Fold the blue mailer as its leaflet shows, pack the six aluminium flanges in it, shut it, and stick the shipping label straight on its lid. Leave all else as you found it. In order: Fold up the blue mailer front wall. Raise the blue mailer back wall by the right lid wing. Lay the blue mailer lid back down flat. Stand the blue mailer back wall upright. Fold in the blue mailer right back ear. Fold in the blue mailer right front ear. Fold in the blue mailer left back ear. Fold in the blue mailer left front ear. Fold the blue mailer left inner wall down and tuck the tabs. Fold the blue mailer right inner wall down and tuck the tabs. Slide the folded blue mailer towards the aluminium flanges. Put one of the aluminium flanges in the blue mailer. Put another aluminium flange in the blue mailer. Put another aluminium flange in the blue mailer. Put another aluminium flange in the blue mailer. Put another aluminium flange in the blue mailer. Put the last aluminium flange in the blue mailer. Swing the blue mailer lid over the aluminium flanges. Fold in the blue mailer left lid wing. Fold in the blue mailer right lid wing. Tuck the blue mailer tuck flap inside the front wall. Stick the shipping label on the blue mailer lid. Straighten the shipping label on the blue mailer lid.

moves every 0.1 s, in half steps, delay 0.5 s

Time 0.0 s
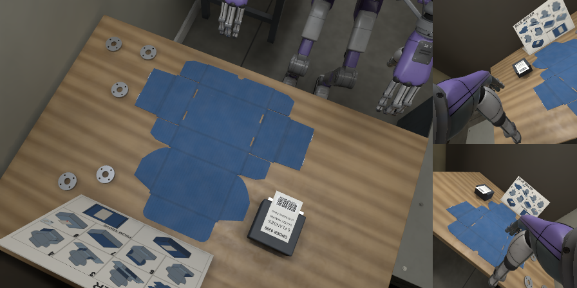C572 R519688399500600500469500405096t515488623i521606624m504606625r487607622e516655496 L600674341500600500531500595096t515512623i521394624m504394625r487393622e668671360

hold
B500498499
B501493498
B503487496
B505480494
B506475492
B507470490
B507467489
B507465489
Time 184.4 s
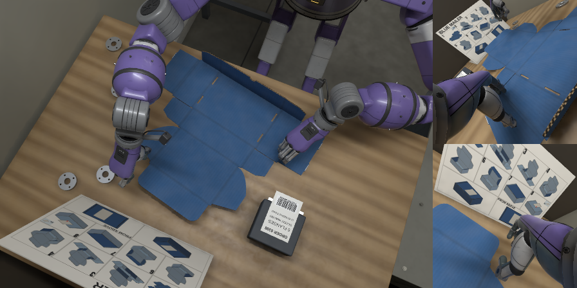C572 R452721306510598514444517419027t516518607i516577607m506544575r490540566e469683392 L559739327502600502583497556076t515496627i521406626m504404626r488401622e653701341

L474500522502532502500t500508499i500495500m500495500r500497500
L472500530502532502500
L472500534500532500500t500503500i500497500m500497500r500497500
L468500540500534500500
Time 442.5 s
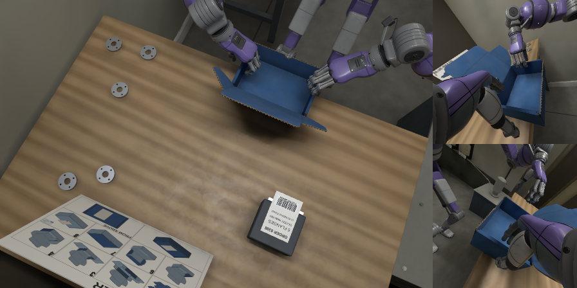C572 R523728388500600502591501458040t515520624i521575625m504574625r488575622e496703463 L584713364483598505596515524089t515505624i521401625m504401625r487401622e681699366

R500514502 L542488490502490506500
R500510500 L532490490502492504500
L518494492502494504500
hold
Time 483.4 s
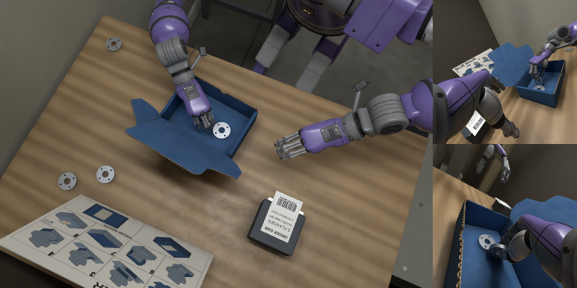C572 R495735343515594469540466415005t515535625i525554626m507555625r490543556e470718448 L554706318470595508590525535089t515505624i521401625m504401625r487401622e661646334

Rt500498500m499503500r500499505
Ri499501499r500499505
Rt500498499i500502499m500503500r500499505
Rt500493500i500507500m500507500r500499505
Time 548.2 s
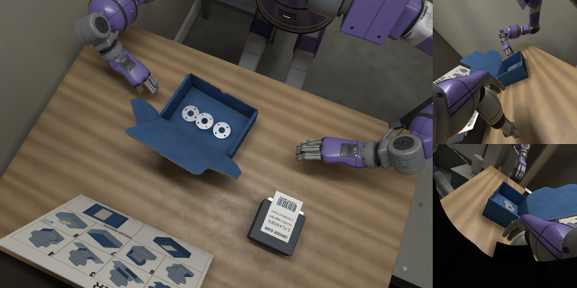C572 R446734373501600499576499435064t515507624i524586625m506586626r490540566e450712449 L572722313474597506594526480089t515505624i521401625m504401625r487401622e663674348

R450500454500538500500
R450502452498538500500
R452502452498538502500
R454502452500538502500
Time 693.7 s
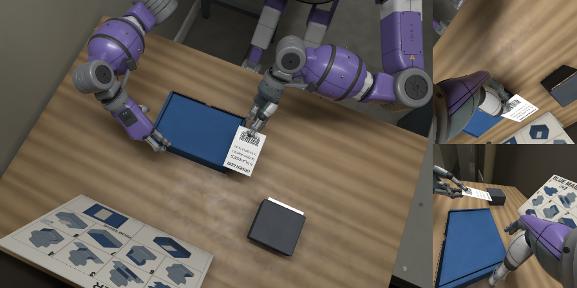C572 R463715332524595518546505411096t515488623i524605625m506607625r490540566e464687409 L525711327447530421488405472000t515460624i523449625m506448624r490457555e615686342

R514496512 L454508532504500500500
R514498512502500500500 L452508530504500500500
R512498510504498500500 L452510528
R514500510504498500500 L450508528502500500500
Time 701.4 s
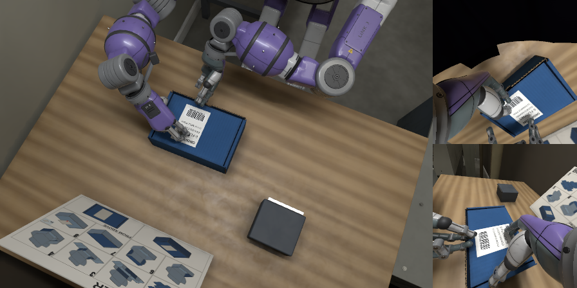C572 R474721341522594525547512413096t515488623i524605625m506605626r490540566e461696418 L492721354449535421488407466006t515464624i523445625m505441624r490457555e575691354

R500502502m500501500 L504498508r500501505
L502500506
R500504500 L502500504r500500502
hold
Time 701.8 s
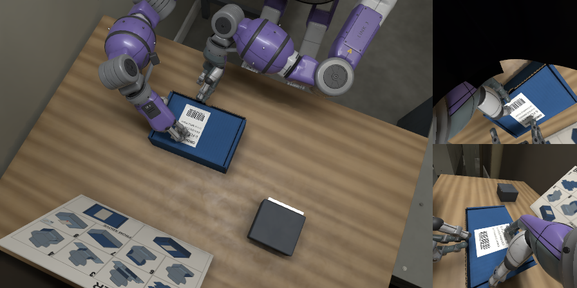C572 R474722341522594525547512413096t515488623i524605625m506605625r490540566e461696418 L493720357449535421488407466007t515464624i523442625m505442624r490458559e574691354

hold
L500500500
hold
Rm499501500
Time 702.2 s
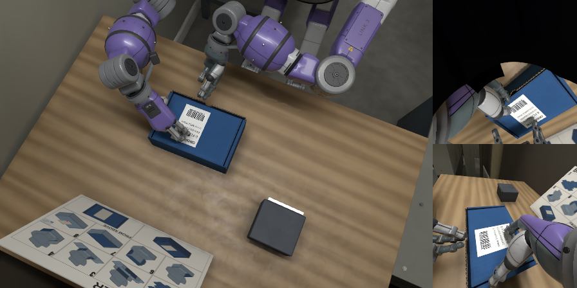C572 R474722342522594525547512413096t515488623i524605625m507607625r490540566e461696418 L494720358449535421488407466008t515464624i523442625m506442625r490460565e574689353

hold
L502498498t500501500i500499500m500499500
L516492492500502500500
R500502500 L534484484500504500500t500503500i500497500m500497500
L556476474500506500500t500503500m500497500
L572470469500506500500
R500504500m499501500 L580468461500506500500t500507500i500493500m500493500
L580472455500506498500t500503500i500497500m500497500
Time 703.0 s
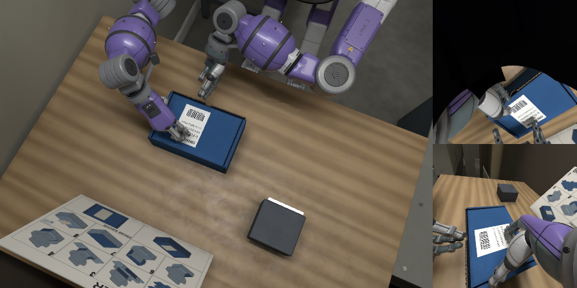C572 R474722341522594524547511413096t515488623i524605625m507606625r490540566e461696418 L495719359449535422488407466008t515465624i523441625m506442625r490460566e574689353

R500502500 L582472451500506498500t500507500i500493500m500493500
L582472449500506500500t500502500i500498500m500498500
R500504500 L580472449500504500500t500507500i500493500m500493500
L576474451500504500500t500502500i500498500m500498500
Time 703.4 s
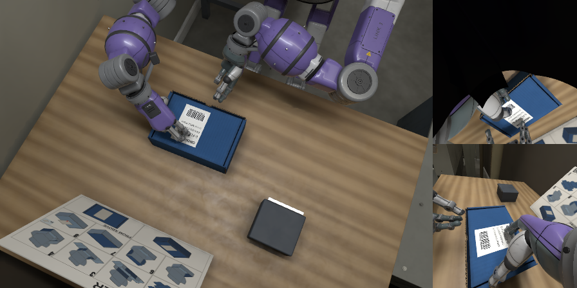C572 R475722341522594525547511413096t515488623i524605625m506606625r490540566e461696418 L507714353446535424487407466014t515468624i523439625m506439625r490460566e585687347

L574474449500504500500t500507500i500494500m500494500
R500502500 L574476449500504500500t500502500i500498500m500499500
L566480451t501507500i500493500m500493500
R500504500m499500500 L556484456500502498500t501502500i500498500m500498500
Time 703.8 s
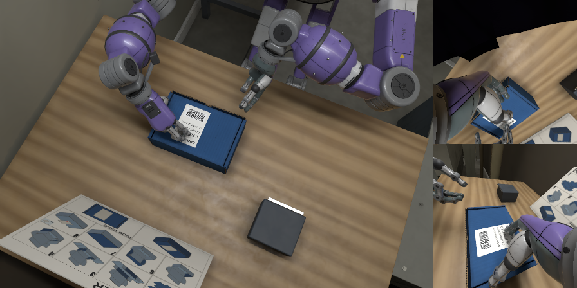C572 R475722342522594524547511413096t515488623i524605625m506606625r490540566e461696418 L525708343442535427485407467027t515474624i523432625m506432625r490460566e606684342

L540488468t500507500i500494500m500493500
L526490476500502500500t500510500i500490500m500490500
R500502500 L512496486t500515500i500485500m500485500
L506500494t500518500i500483500m500483500
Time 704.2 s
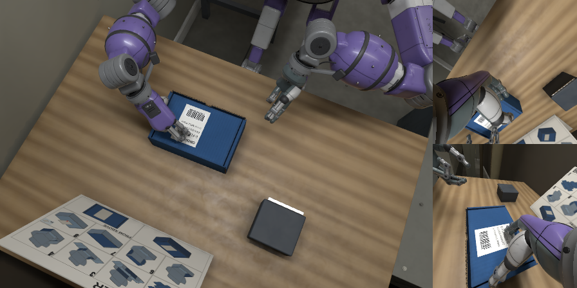C572 R474722342522594524547511413096t515488623i524605625m506607625r490540566e461696418 L541702332440535428484407467037t514479624i523427625m506427625r490460566e628680343

R500504500 Lt500517500i500483500m500483500
Rm499500501 Lt500515499i500485499m500484500
L498500500t500510498
hold
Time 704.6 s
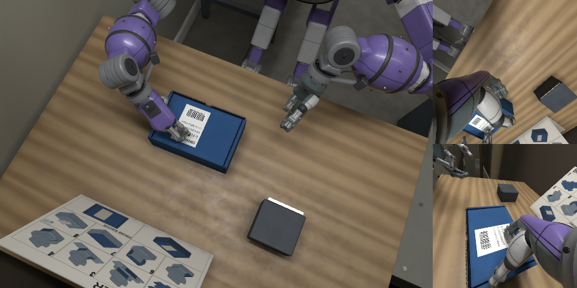C572 R475722342522594524547511413096t515488623i524605625m506607625r490540566e461696419 L548700326439536429483407468055t515488624i523418626m506418625r490460566e639677346

R500504500
Lt500501500
hold
hold
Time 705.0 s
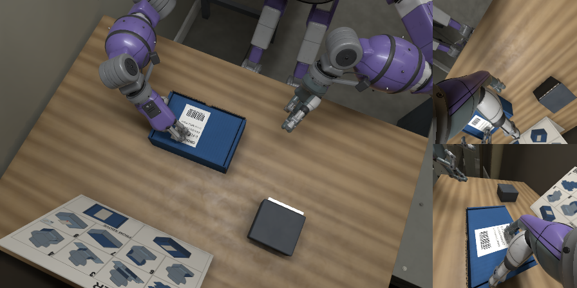C572 R475722342522594524547511413096t515488623i524605625m506607625r490540566e461696419 L549700326439536429483407468096t515509624i524396625m506396626r490460566e641677346

hold
R502504500500498506500
R504506502494498516500
R506510504490496522500
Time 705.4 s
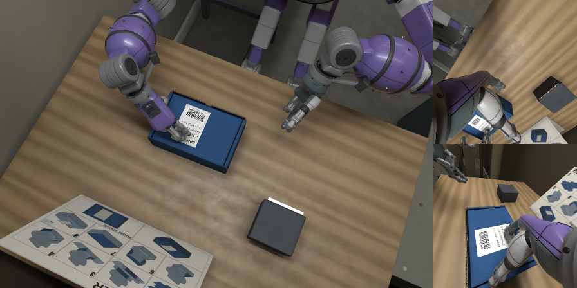C572 R475722342522594524547511413096t515488623i524605625m506606625r490540566e461696419 L549700326439536429483407468096t515513623i523396625m506394626r490460566e640677346

R506510504490496524500
R506510504492498524500
R506510504492498524500m500501500
R504510502494496520500
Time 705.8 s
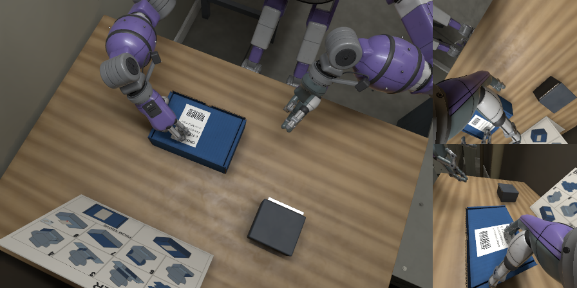C572 R475722342520595523548511413096t515488623i524605625m506606626r490540566e461696419 L549700326439536429483407468096t515512623i523396625m506394626r490460566e640677346

R500510502
hold
hold
R500510500
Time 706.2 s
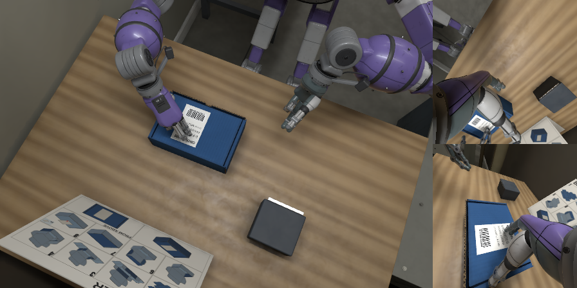C572 R475722342502599514547511413096t515488623i524605625m506606625r490540566e460698423 L549700326439536429483407468096t515512623i523396625m506394626r490460566e640677346

hold
R500510502
R500510506
R504510512
R508512518
R510512524
R510514528
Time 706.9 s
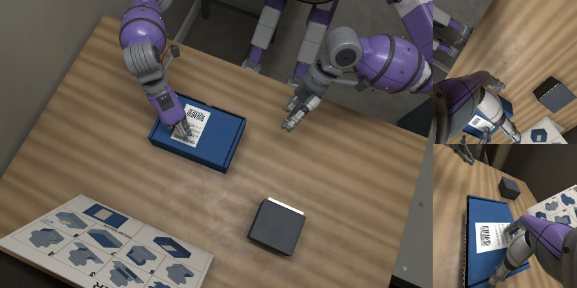C572 R475723342496599511548511413096t515488623i524605625m506606625r490540566e459698425 L549700326439536429483407468096t515512623i523396625m506394626r490460566e640677346

R512514530m503495502
R512514530m503493502
R510516528m504491503
R510516526m504490503
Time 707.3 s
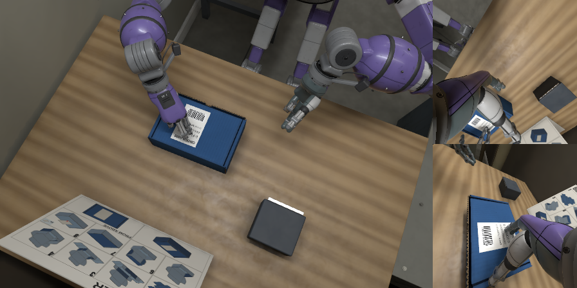C572 R476723344496599510548511413096t515488623i524605625m504610624r490540566e458699427 L549700326439536429483407468096t515512623i523396625m506394626r490460566e640677346

R510516526m504488503
R510516526m504487503
R510516526m503486503
R510516526m503486503
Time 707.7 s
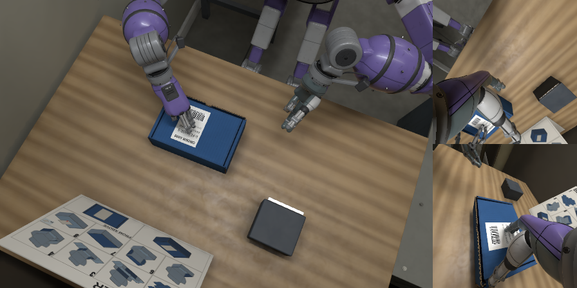C572 R479723349496600509548510413096t515488623i524605625m504613624r490540566e457700433 L549700326439536429483407468096t515512623i523396625m506394626r490460566e640677346

R510518528m502486503
R508518528
R508518524m502487503
hold
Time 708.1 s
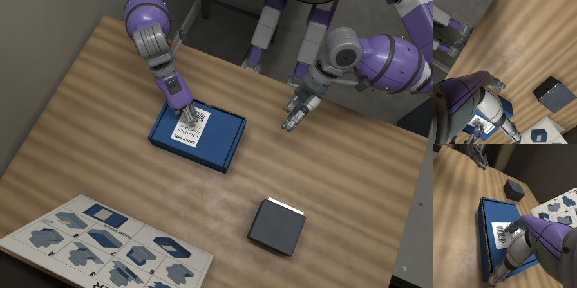C572 R480723354496600508547509412096t515488623i524605625m506611624r490540566e456701437 L549700326439536429483407468096t515512623i523396625m506394626r490460566e640677346

Rm502487503
hold
Rm501488502
R504516506510500502500m501489502
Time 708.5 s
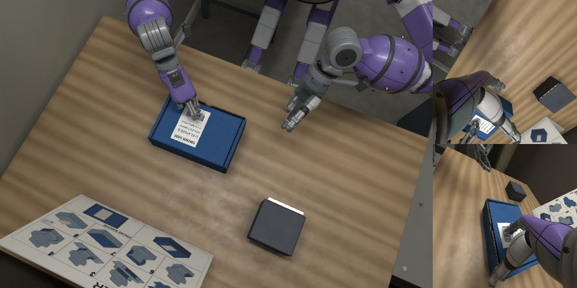C572 R482724358496600508548509412096t515488623i524605625m507608625r490540566e455701441 L549700326439536429483407468096t515512623i523396625m506394626r490460566e640677346

R514514502
R522512498
R524512496m502493502
R520512496m502498502
R516512498m502503501
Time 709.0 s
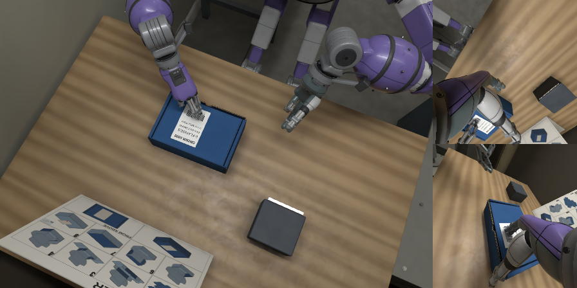C572 R483723359497600508548509413096t515488623i524605625m507605625r490540566e455701441 L549700326439536429483407468096t515512623i523396625m506394626r490460566e640677346

R510510496m502508501
R502510490m502512500
R496510480m503515499
R490510470m502518499
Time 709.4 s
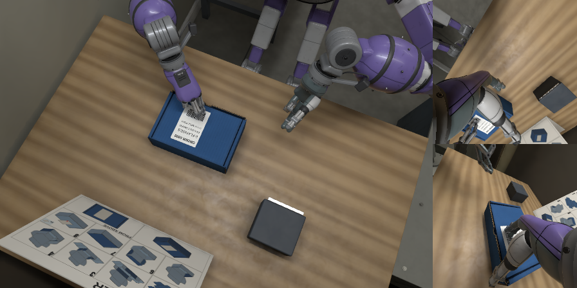C572 R486723357496599509547510412096t515488623i524605625m506594626r490540566e456701438 L548700326439536429483407468096t515512623i523396625m506394626r490460566e640677346

R486510464m500519498
R486512464m499518498
R486512466m499515498
R486510468m498512498
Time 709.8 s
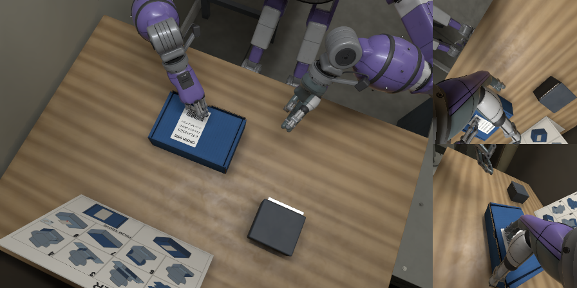C572 R487723356496599510547511413096t515488623i524605625m507592627r490540566e457701435 L549700326439536429483407468096t515512623i523396625m506394626r490460566e640677346

R488510470m497508499
R488510470m496504500
R488510472m495501501
R488510476m495498501
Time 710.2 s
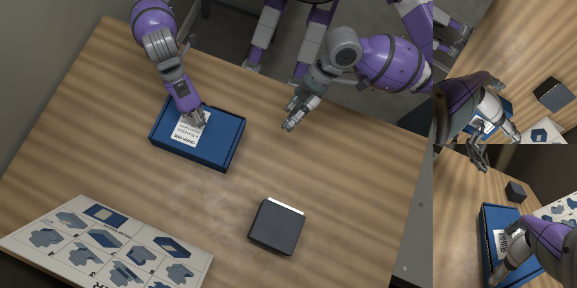C572 R485723350496599510548511413096t515488623i524605625m510605625r490540566e458701430 L549700326439536429483407468096t515512623i523396625m506394626r490460566e640677346

R488510480m494496501
R488510486m495494501
R486510494m495494502
R478510502m496493502
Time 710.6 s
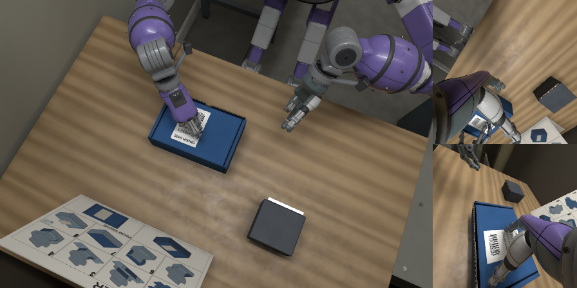C572 R483723343496599511548511413096t515488623i524605625m510615624r490540566e460700425 L549700326439536429483407468096t515512623i523396625m506394626r490460566e640677346

R472508508m496492502
R468508512m497490503
R468508514m498490503
R470510514m499490503
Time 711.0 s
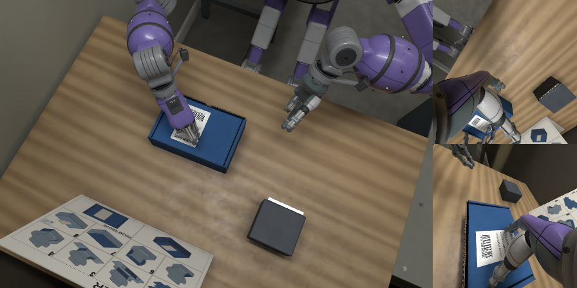C572 R481723339497599510549511413096t515488623i524605625m507613624r490540566e461699422 L549700326439536429483407468096t515512623i523396625m506394626r490460566e640677346

R472510512m500490502
R472510512m500490502
R476510512m500490502
R482508512m500491502
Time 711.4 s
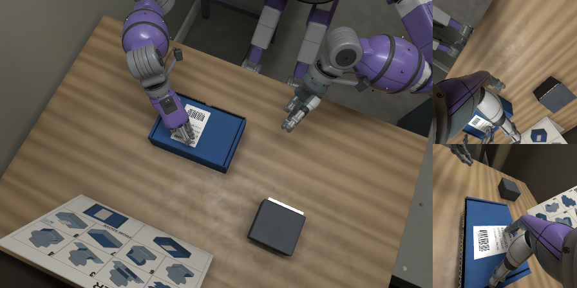C572 R477723340496599510548511413096t515488623i524605625m504611624r490540566e460698423 L549700326439536429483407468096t515512623i523396625m506394626r490460566e640677346

R490510514
R498510518m500492501
R504510524m501493501
R510508532
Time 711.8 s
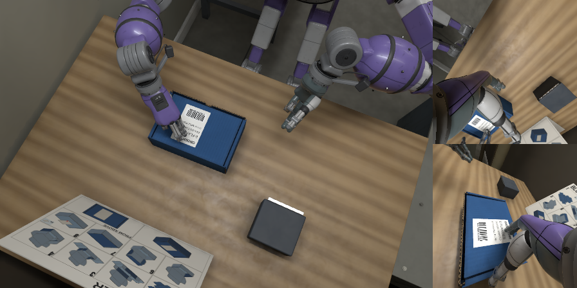C572 R471723342496599510548510413096t515488623i524605625m505608625r490540566e459698425 L549700326439536429483407468096t515512623i523396625m506394626r490460566e640677346

R514508538
R514508538m502497501
R512508534m502498501
R512506530m503499501
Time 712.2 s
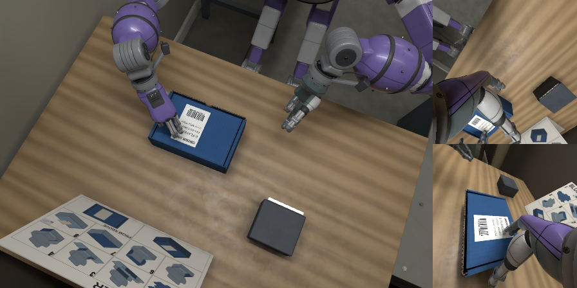C572 R469723344496599510548511413096t515488623i524605625m504605625r490540566e457698428 L549700326439536429483407468096t515512623i523396625m506394626r490460566e640677346

R512508528m502500501
R510508526m502500501
R512508526m502500501
R512506524
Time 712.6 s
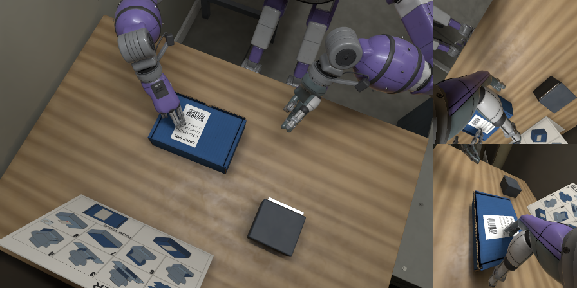C572 R472723351496599510547511413096t515488623i524605625m505602626r490540566e456699434 L549700326439536429483407468096t515512623i523396625m506394626r490460566e640677346

R510508524m502499500
R510508524
R508506518
hold
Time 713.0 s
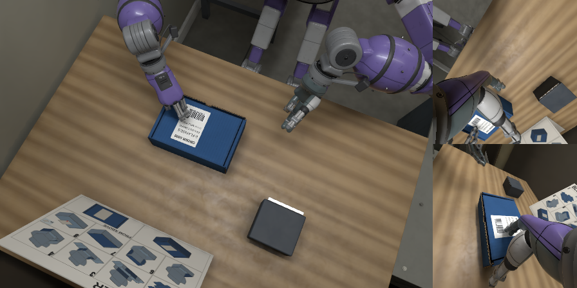C572 R474723356496599510547511413096t515488623i524605625m506604626r490540566e454699439 L549700326439536429483407468096t515512623i523396625m506394626r490460566e640677346

R502506504m500498501
hold
hold
R500490502
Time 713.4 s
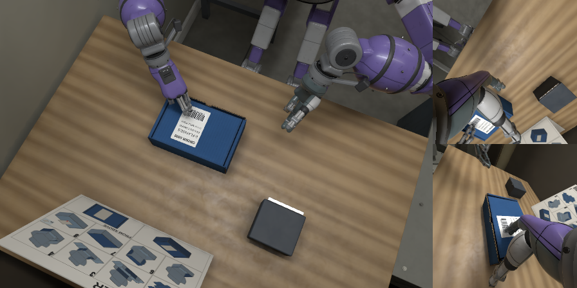C572 R476723361496599511547511413096t515488623i524605625m507607625r490540566e454699443 L549700326439536429483407468096t515512623i523396625m506394626r490460566e640677346

R500472500
R496452498502502496500m500500499
R488440498502504494500m499501499
R466440496504506490500m499502499
R446444494504508486500
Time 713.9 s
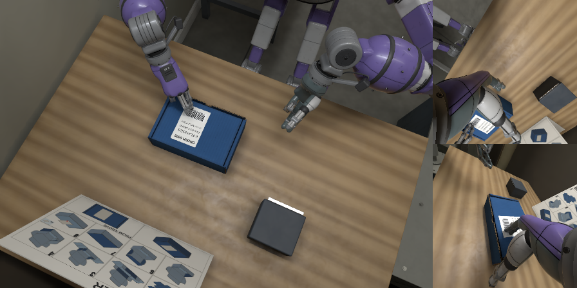C572 R477723362496599511547512413096t515488623i524605625m507607625r490540566e453699444 L549700326439536429483407468096t515512623i523396625m506394626r490460566e640677346

R436454496504508486500
R430458497504508486500
R430466497502508486500
R432472497502508488500
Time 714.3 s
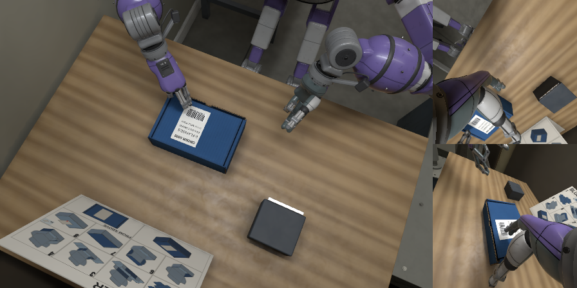C572 R475712362499599513546512412096t515488623i524605625m507605625r490540566e452694440 L549700326439536429483407468096t515512623i523396625m506394626r490460566e640677346

R438478500502508490500
R448482502500506492500
R460488502500504494500
R470494502500502496500
